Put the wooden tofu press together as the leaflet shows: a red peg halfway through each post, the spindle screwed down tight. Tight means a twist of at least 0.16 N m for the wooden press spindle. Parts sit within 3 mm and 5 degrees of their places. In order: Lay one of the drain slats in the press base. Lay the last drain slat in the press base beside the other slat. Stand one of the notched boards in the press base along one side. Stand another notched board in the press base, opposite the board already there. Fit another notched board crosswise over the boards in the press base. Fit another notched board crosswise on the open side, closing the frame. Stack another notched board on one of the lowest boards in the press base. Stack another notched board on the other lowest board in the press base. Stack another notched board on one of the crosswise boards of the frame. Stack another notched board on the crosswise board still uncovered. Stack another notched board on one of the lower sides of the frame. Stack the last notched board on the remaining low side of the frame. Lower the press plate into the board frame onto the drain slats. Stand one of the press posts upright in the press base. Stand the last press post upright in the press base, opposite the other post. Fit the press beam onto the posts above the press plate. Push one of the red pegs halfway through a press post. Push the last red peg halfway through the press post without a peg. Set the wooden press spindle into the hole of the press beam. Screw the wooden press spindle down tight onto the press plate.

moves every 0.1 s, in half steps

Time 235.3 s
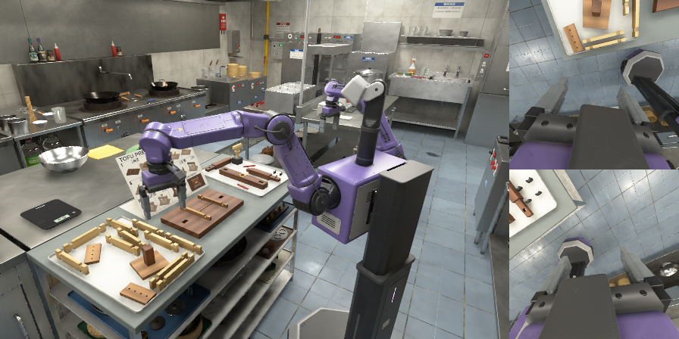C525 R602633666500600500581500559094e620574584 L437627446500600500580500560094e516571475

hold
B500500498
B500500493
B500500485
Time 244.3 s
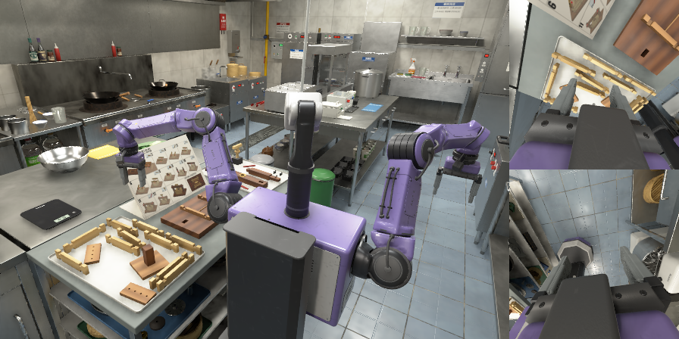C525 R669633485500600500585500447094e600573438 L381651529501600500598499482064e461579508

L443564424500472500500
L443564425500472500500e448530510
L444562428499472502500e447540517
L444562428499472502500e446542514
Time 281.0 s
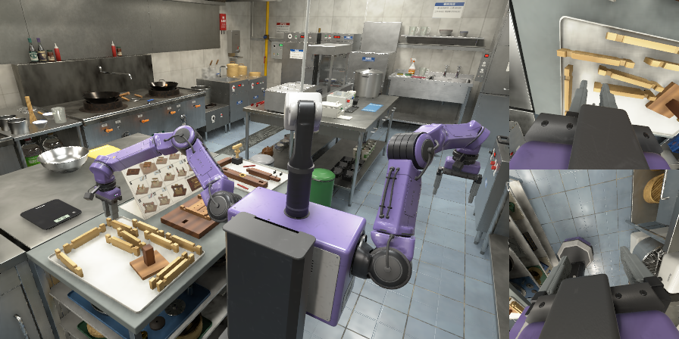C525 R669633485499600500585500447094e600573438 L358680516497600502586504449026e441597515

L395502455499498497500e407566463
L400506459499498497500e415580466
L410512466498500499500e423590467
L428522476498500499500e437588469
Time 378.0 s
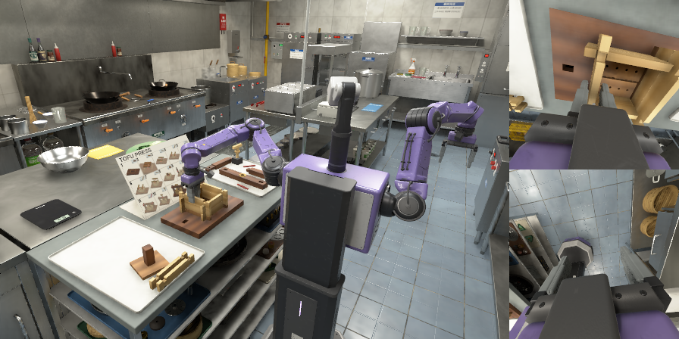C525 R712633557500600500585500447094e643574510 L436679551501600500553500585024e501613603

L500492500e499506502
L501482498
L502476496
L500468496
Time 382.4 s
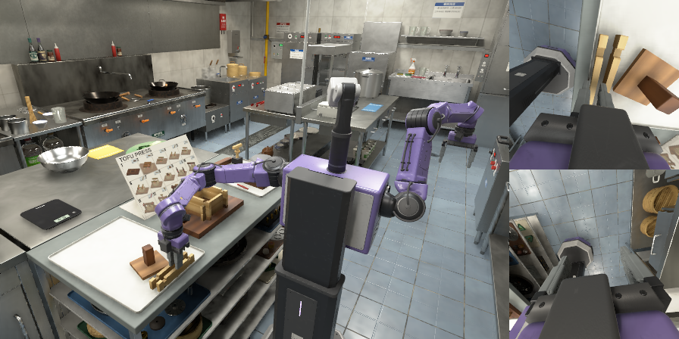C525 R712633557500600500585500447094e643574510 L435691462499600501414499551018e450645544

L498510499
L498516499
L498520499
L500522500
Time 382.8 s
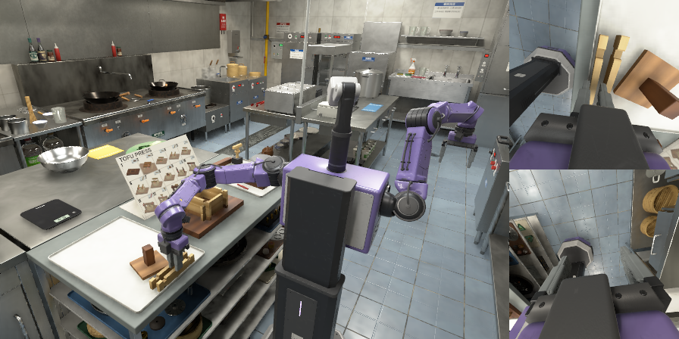C525 R712633557500600500585500447094e643574510 L435694462500600500414500551018e451646544

L500522500
L500520500
L500518500
L500512500
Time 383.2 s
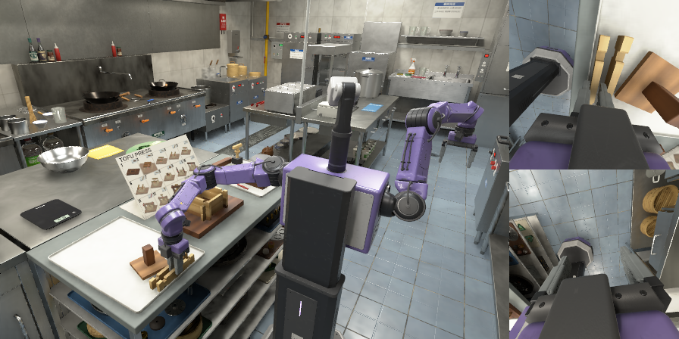C525 R712633557500600500585500447094e643574510 L435697462500600500414500551018e451647544

L500508500
hold
hold
hold
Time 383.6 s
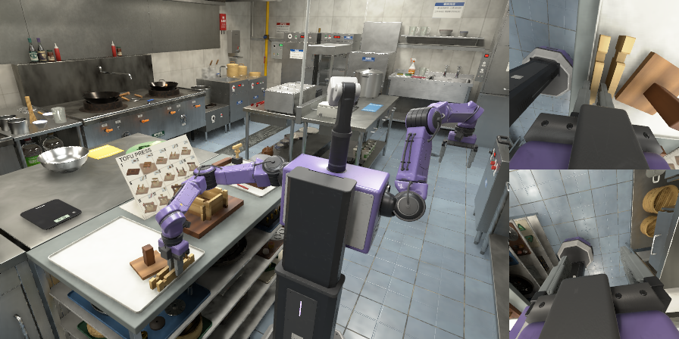C525 R712633557500600500585500447094e643574510 L435699462500600500414500551018e451647544

L500500500500500500482
hold
hold
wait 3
L500494500
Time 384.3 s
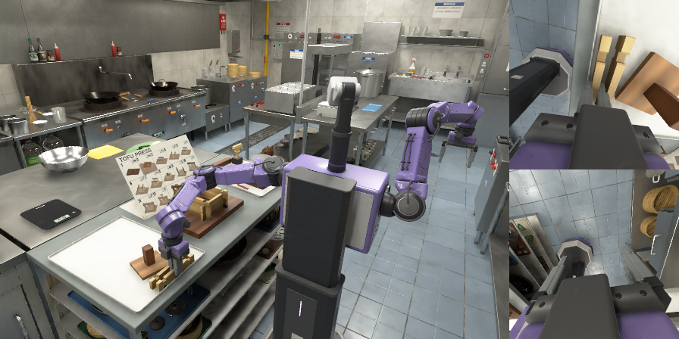C525 R712633557500600500585500447094e643574510 L435699462500600500414500551011e451647544

L500488500
L500476500
L500466500
L500454500
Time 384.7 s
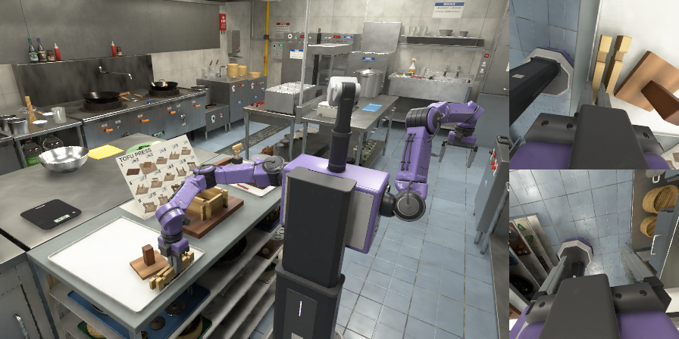C525 R712633557500600500585500447094e643574510 L435695462500600500414500551011e451646544

L500444500
L499438506e498486504
L500438515
L497442533
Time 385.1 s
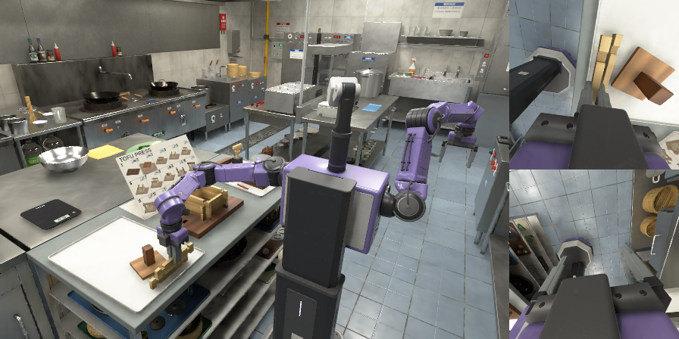C525 R712633557500600500585500447094e643574510 L435685463499600500414500551011e450643545

L494444550
L490450574
L487456592
L487458606
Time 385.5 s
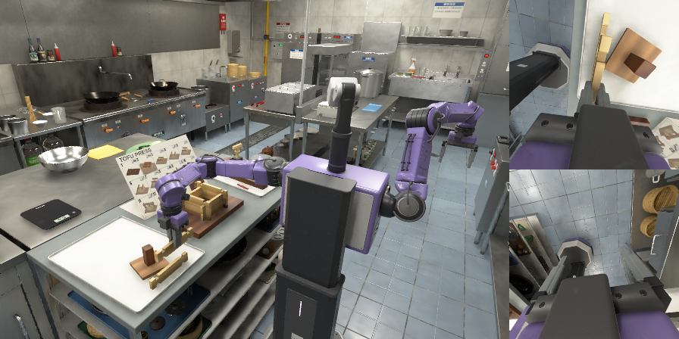C525 R712633557500600500585500447094e643574510 L433676474499600500414499551011e452638555

L487460612
L486460614
L484462613
L484464613501502498500e551466585
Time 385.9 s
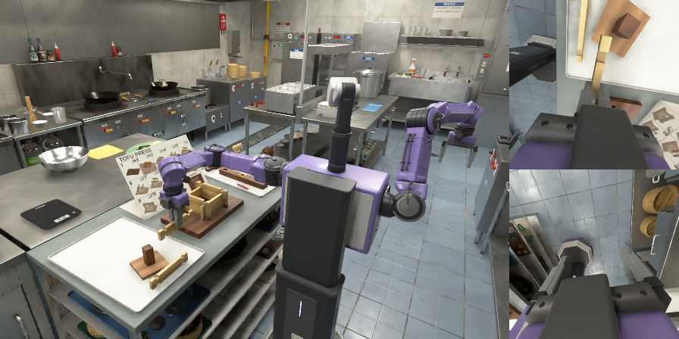C525 R712633557500600500585500447094e643574510 L430669494499600500414500551011e458633571

L487468616
L493474619
L497480618
L503488621502500501500
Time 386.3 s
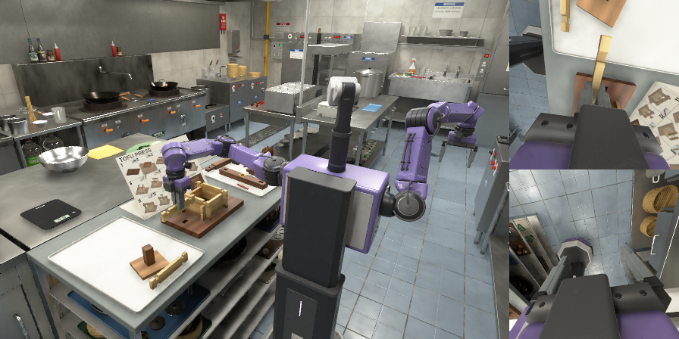C525 R712633557500600500585500447094e643574510 L429664512500600500414500551011e469627586

L506494622
L508498623e585486565
L507498621503502499500e585490556
L506500622e584490547
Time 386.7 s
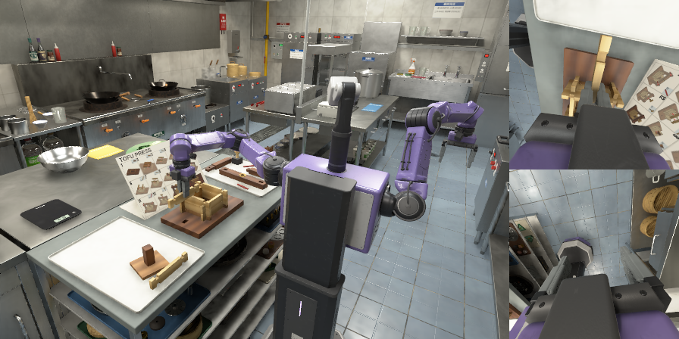C525 R712633557500600500585500447094e643574510 L430663536499600500414500552011e484624598

L504500623e583488540
L504500623e581486535
L504500619e573488527
L505506606e563492520
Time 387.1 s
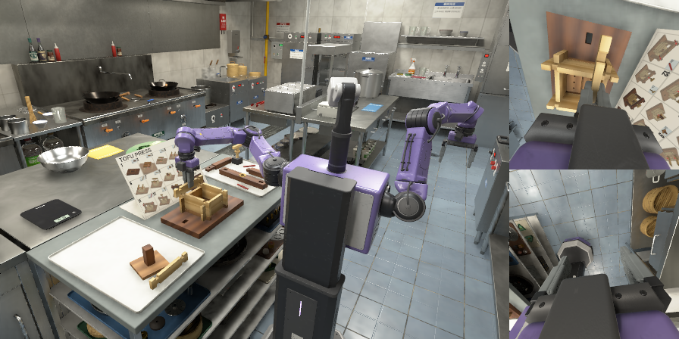C525 R712633557500600500585500447094e643574510 L430663557500600500415500552011e498622605

L503512588e550496515
L504518562e535500510
L502520540e523504508
L502518520
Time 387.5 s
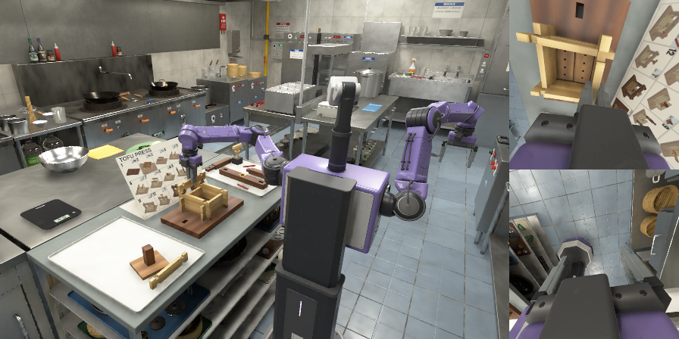C525 R712633557500600500585500447094e643573510 L431666570500600501415500552011e506622607

L501514509
hold
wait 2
L501500498
hold
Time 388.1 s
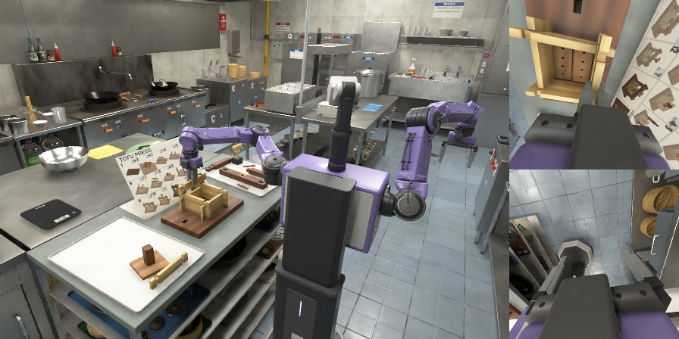C525 R712633557500600500585500447094e643573510 L431668571500600501415499552011e506623608

L501504498
L501506498
L501510498498502499500
L501512498
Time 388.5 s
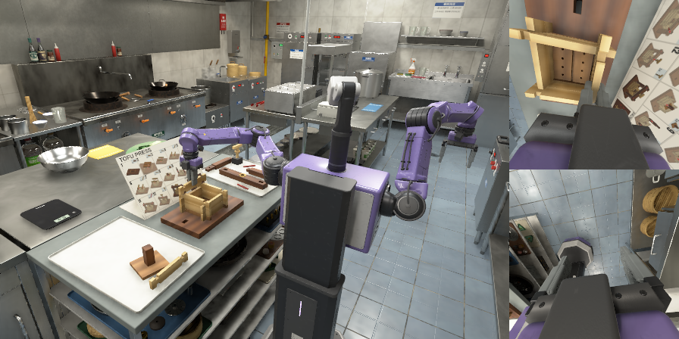C525 R712633557500600500585500447094e643573510 L431669571500600500415500552011e506623608

L501514498
L501516498
L500516500
L500516500
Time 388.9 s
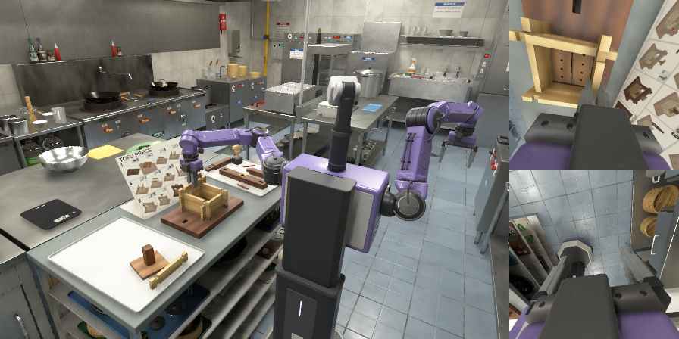C525 R712633557500600500585500447094e643573510 L431672571500600500415500553011e506624608

L500514500
L500512500
L500508500
hold
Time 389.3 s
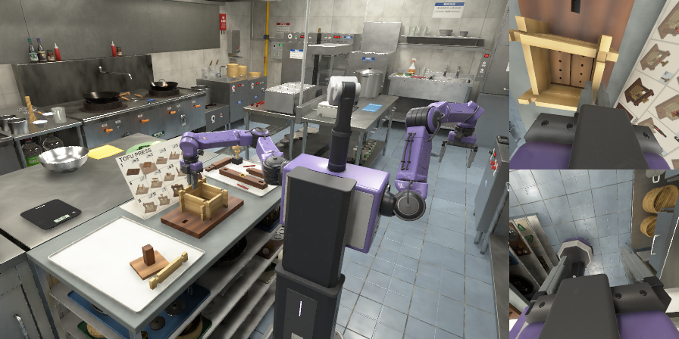C525 R712633557500600500585500447094e643573510 L431674571500600500415500553011e507625608

L500504500501500498500
hold
hold
hold
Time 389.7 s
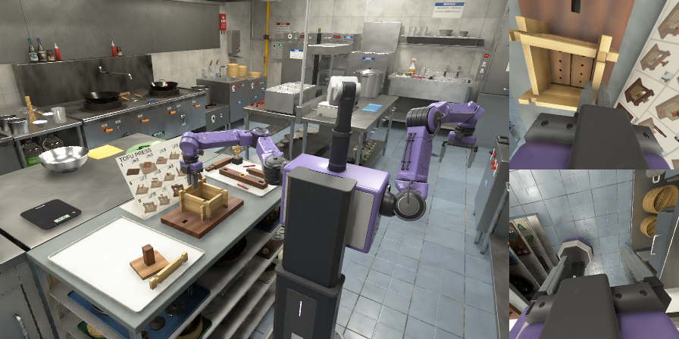C525 R713633557500600500585500447094e643573510 L431674571500600500415500553011e506625608

L500504500501500498514
L500504500501500498513
L500502500
hold
hold
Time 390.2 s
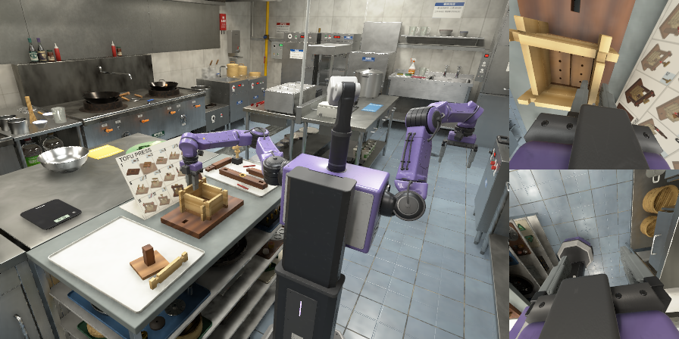C525 R712633557500600500585500447094e643573510 L431675571501600500415501553024e506625608

hold
hold
L500498500
R500490500 L500490500
R500476500e501482498 L500474500e502484501
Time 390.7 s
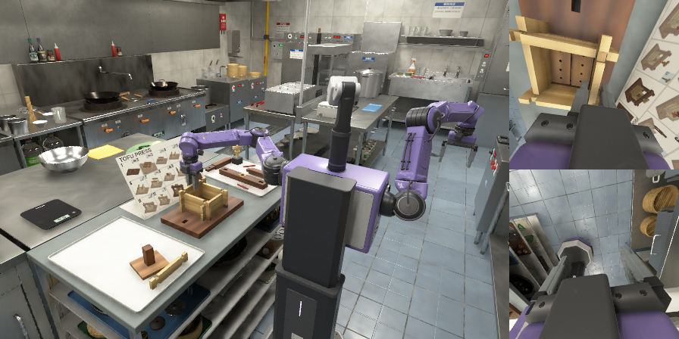C525 R712632557500600500585500447094e643573510 L431674571501600500415501553024e506625608

R500456500e501464498 L500456500e502468501
R501442498e501450498 L501442498e500450500
R501440498e501448498 L501442498e500446500
R501446498e501448498 L500446500e500446500
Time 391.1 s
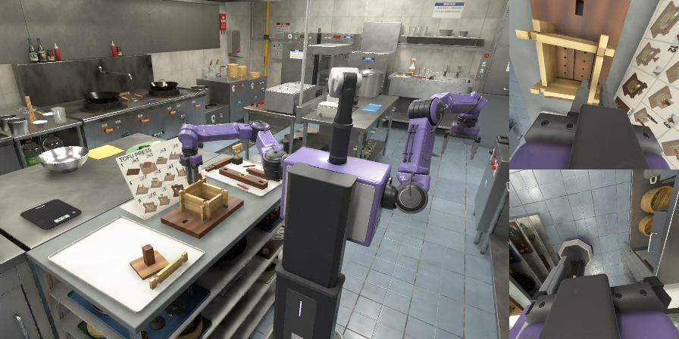C525 R712624557500600500585500447094e643566510 L431665571501600500415501553024e506617608

R500452500e500450500 L500452500e500450500
R500454500e500450500 L500452500e500452500
R500456500e499452502 L500456500e502454501
R500466500e498454504 L500466500e502462501
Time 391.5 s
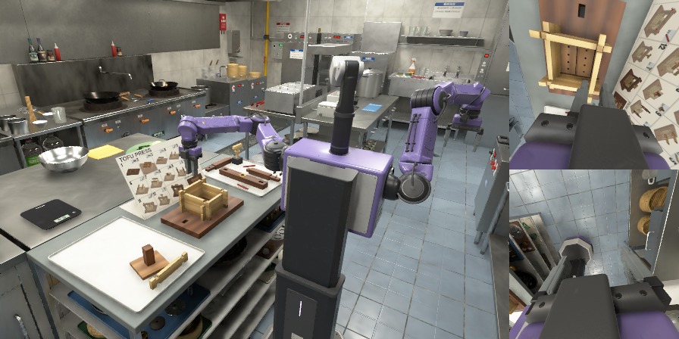C525 R712614557500600500585500447094e643557509 L431656571501600500415501553024e506609608

Le502476501
hold
L500500500
hold
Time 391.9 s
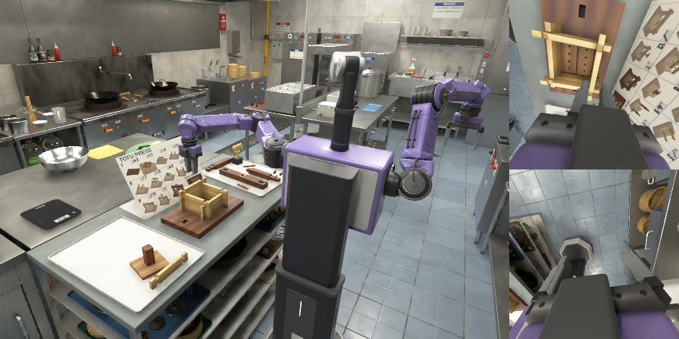C525 R712613557500600500585500447094e643554510 L431655571501600500415501553024e506606608

hold
hold
L500500489
L501502478
L499506461
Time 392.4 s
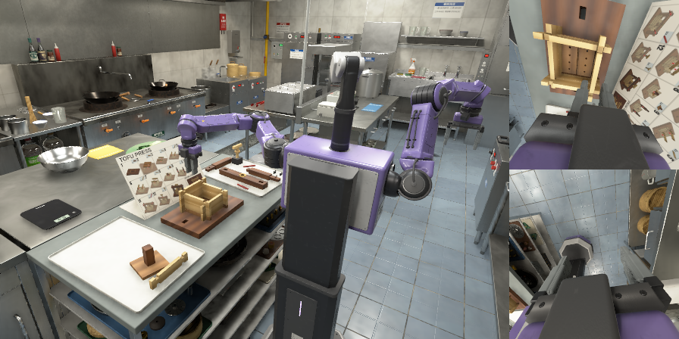C525 R713613557500600500585500447094e643554510 L431655569501600500415501553024e505606608

L498508445
L497512420e456516490
L497514401499500502500e445520485
L497518386e433522478
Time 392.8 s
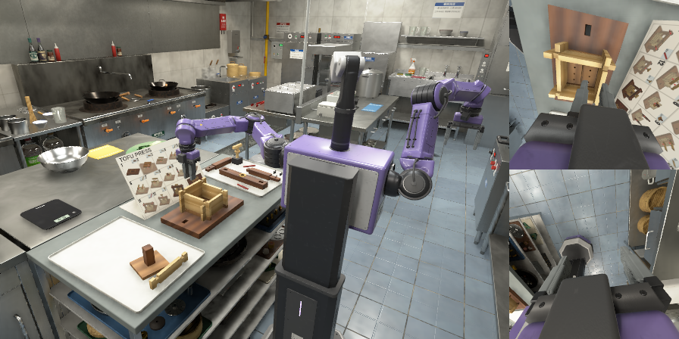C525 R713613557500600500585500447094e643554510 L431657557501600500415500553024e499608606

L496518381e426518470
L498520382500498500500e422518464
L498520384
L499520386
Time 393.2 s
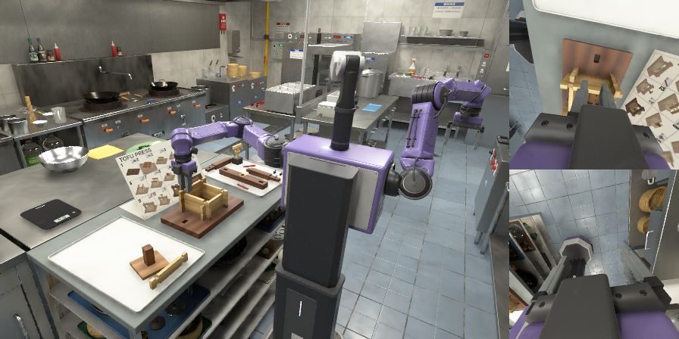C525 R713613557500600500585500447094e643554510 L430660536501600501415500552024e485611600

L500522389
L501524390
L500530387
L500536387497498501500
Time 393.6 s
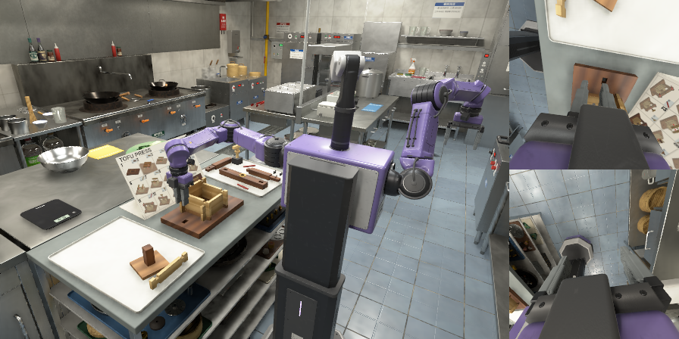C525 R713613557500600500585500447094e643553510 L430664517501600501415500552024e472612590

L499540386
L496540387
L495538389
L495536389
